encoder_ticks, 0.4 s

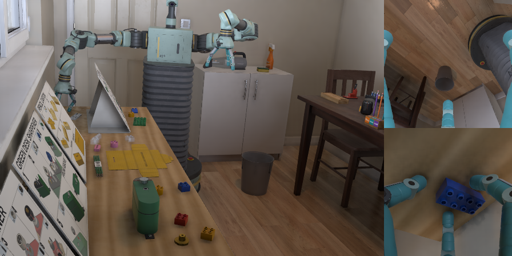R joints 93 61 -118 67 -107 77 -125, 512 -565 19, 4 -11 -99, 33 -93 12, 64, tips 0 -40 146, 35 20 147, -35 20 147. L joints 113 42 -94 85 -120 128 -91, 527 269 305, 0 0 -100, 0 -100 0, 142, tips 0 82 147, 71 -41 147, -71 -41 147. Torso joints 255. Base. Camera 2658 -69 598, -95 9 -29, 7 99 7
3102,2744,705,2814,829,2919,629,64,0,-40,146,35,20,147,-35,20,147,3330,2526,978,3020,684,3507,1009,142,0,82,147,71,-41,147,-71,-41,147,255,0,0,2048

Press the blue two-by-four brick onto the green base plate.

3095,2738,706,2805,833,2915,627,64,0,-40,147,35,20,147,-35,20,147,3330,2525,978,3018,684,3507,1008,142,0,82,147,71,-41,147,-71,-41,147,255,0,0,2048
